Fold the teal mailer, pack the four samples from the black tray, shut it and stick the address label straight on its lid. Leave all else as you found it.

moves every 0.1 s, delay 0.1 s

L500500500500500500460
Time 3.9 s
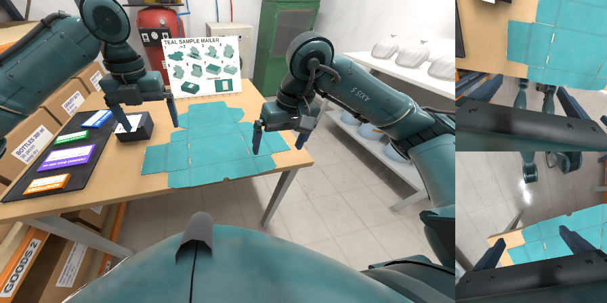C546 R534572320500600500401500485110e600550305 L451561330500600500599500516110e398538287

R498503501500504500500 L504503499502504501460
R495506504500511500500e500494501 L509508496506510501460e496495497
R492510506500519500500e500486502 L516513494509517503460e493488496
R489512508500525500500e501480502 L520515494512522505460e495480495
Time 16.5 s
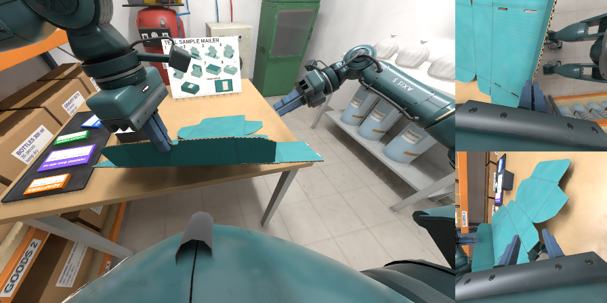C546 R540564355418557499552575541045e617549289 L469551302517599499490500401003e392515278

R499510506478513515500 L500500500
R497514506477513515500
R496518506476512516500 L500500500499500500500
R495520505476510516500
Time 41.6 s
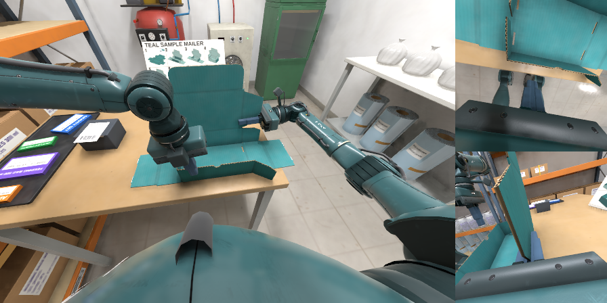C546 R510581364401508485485500599002e588577301 L478581308514599506598486515000e400513284

L459499516505500487500
L447500518506499483500
L448501516506499483500
L448501517505499484500
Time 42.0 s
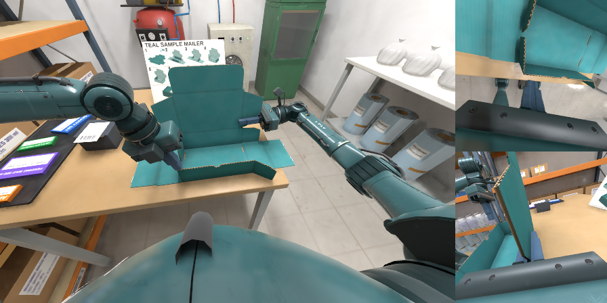C546 R510581364401509485485500599002e588577301 L462581314532594512593466514000e378524265

L449500519503500485500
L449502522502500487500e484515467
L449503526501501487500
R503502500499500503500 L450502527501501488500
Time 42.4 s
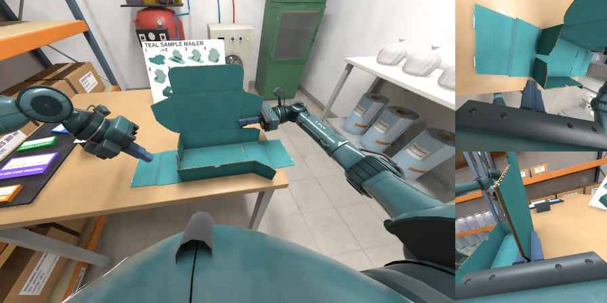C546 R510580364401508485485500599002e588577301 L443581321549586516585449513000e371531252

R506499500499500506500 L450502525500501488500
R509496501498500509500 L451506521500501488500
R511493502498500510500 L452514518500501489500
R510494502498500509500 L460530511501501493500
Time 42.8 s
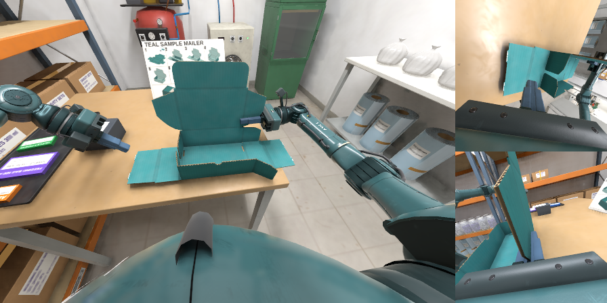C546 R512579364401500485485500599002e587578301 L419583332566574516573432511000e370537250

R508495502499500507500 L472542504e502512505
R504497501499500505500 L499543502500500499500
R502499500 L524536504500500500500
L540524506
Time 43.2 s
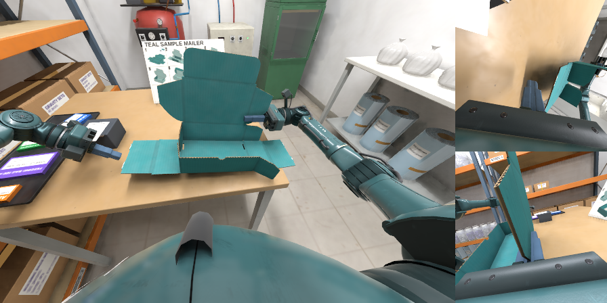C546 R515577365402492485484501599002e587579300 L411596334570570515569429510000e371541252

R500501500500500500500 L541508507
R497503499501500498500 L534485506
R494506498501501495500 L525466505e501486504
R491508498501501493500 L524456505e501481505
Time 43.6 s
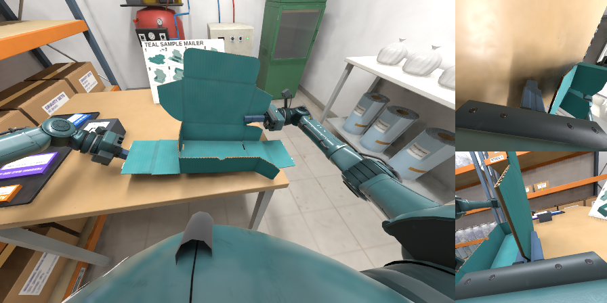C546 R514578364401495485484500599002e587578300 L427598336569570515570429510000e373541257

R490509499501500491500 L528457505e504482508
R491509500502500491500 L534464506e506484511
R494507499502500494500 L539468507
R497505499501500496500 L544475507
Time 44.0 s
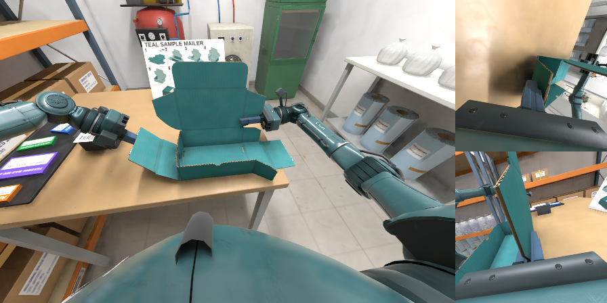C546 R511580364401505485485500599002e588577301 L438583338569571515570429510000e374536260

L542483508500500501514
R499504500 L531493506500499507513
L517500503501498513523
L511504502503498516500
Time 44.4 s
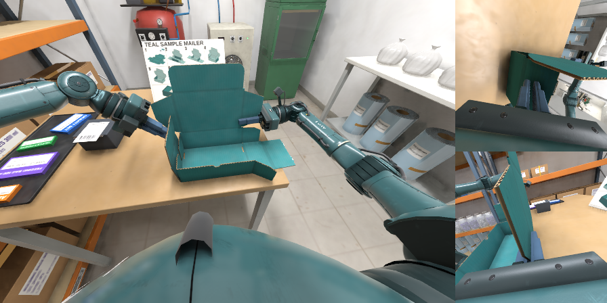C546 R510580364401508485485500599002e588577301 L455576341564575516575434511013e381529270

L510505503503498517524
L510506503504497518500e517475514
L509507503504497518519e519474514
L507510503504497517500
